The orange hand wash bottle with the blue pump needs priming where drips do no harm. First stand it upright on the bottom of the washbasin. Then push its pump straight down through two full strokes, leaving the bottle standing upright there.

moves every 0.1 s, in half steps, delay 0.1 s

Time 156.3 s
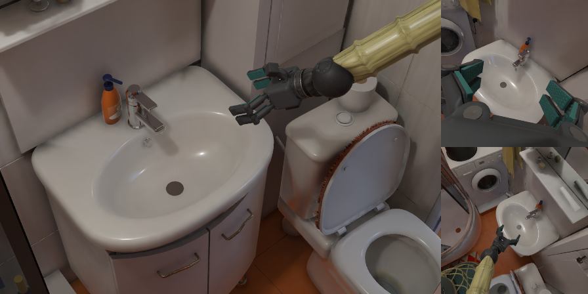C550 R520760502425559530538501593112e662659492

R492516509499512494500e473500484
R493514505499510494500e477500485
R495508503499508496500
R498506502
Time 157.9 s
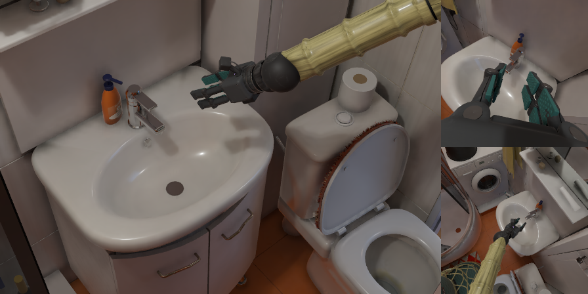C550 R494768517431563535546500589044e636669489

R408516550
R408516550
R406516552
R405516554
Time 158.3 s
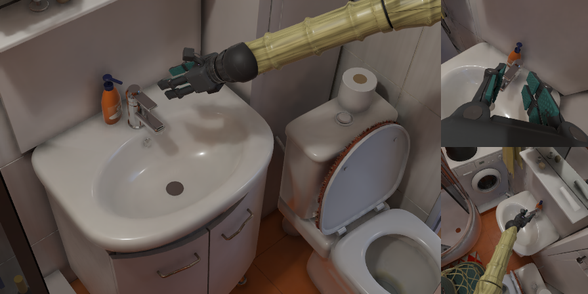C550 R474772528431563535545500589044e621685495

R407520552
R413526547
R422534543
R443534531
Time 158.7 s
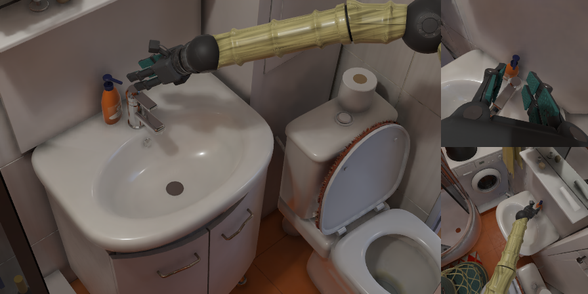C550 R454778539431563535545500589044e608708501

R465528519
R486514509
hold
R500498500
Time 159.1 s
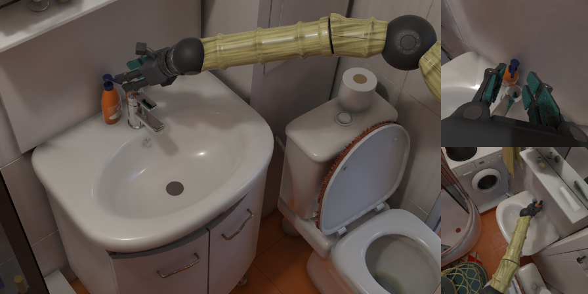C550 R450782542431563536546500589044e604716501

hold
R498502502
R485510503
R473518505
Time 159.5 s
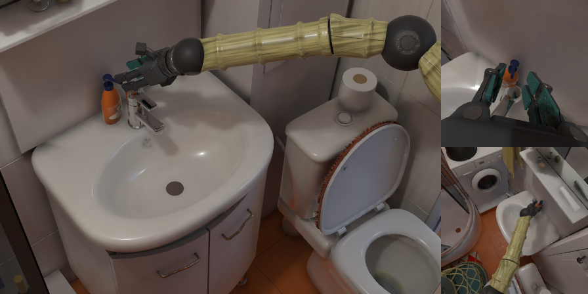C550 R449782542431562536545500589044e603717501

R465526511
R464530517500500500500
R466532517
R466530515
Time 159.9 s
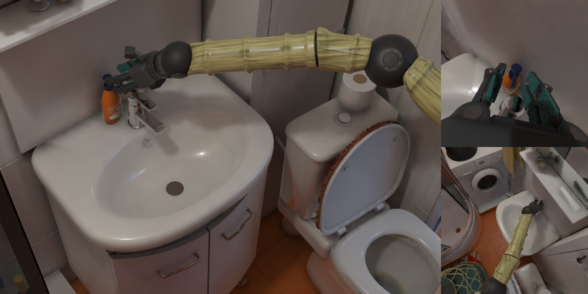C550 R441789546431563535545500589044e596731499

R473526513
R480520510
R488508508
hold
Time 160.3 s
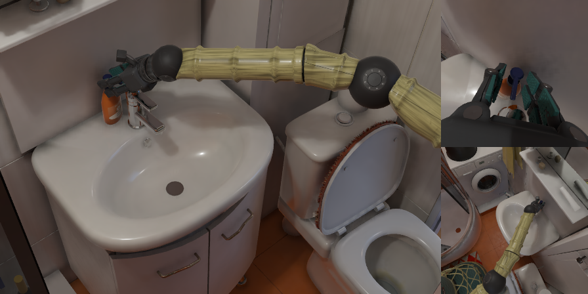C550 R436793548431563535545500589044e591741496

hold
R502500500500500500460
R502500500500500500460
R500500500500500500460
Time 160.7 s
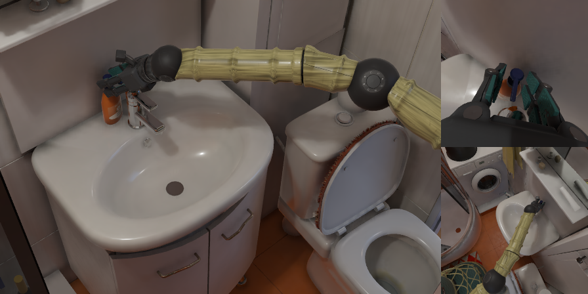C550 R436793548431563535545500589027e591741496

R500498498500500500473
R500496498
R499482496
R500468492
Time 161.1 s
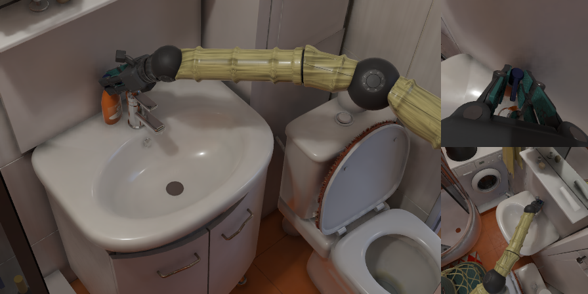C550 R436792548431563535545500589024e591741496

R501464486
R501468484
R500482490
R501494496
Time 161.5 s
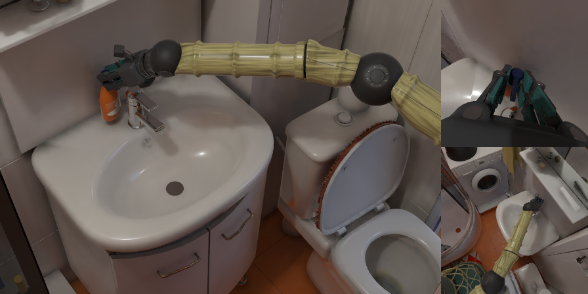C550 R436786545431563535545500589024e591736495

hold
hold
hold
hold
R501498478500498502500
